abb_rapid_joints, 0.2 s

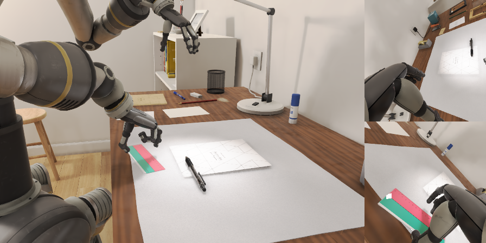R joints 69 9 -108 99 -158 49 -123, 393 167 26, -3 2 -100, 52 86 0, 40, tips 13 3 98, 12 75 99, 5 37 62, -9 34 55, -18 33 50. L joints -22 34 50 143 57 -86 4, 349 392 238, 0 0 -100, -100 0 0, 81, tips 13 10 103, 18 -89 104, 3 -89 105, -11 -90 102, -24 -88 86. Torso joints 233. Camera 826 -351 320, -50 81 -32, 85 53 0
T_ROB_R: MoveAbsJ [69.4,8.8,-108.2,98.9,-157.9,49.3,-122.9], vmax, fine, tool0;
T_ROB_R: g_MoveTo 39.9;
T_ROB_R: Set_thumb [12.8,3.4,97.7];
T_ROB_R: Set_index [12.2,75.2,98.6];
T_ROB_R: Set_middle [5.1,36.6,62.4];
T_ROB_R: Set_ring [-8.5,33.9,55.4];
T_ROB_R: Set_little [-17.9,33.1,50.0];
T_ROB_L: MoveAbsJ [-21.7,34.4,49.7,143.2,57.3,-85.6,4.4], vmax, fine, tool0;
T_ROB_L: g_MoveTo 80.6;
T_ROB_L: Set_thumb [12.6,10.3,103.3];
T_ROB_L: Set_index [17.7,-89.0,104.3];
T_ROB_L: Set_middle [3.4,-89.5,105.3];
T_ROB_L: Set_ring [-10.6,-90.1,102.1];
T_ROB_L: Set_little [-23.6,-87.9,85.7];
Set_torso [232.8];

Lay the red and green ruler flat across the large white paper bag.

T_ROB_R: MoveAbsJ [68.9,8.7,-108.4,98.1,-158.3,48.7,-122.9], vmax, fine, tool0;
T_ROB_R: g_MoveTo 40.2;
T_ROB_R: Set_thumb [12.9,2.8,97.8];
T_ROB_R: Set_index [12.1,75.3,98.6];
T_ROB_R: Set_middle [5.3,36.6,63.0];
T_ROB_R: Set_ring [-8.6,34.4,55.3];
T_ROB_R: Set_little [-17.2,33.1,49.7];
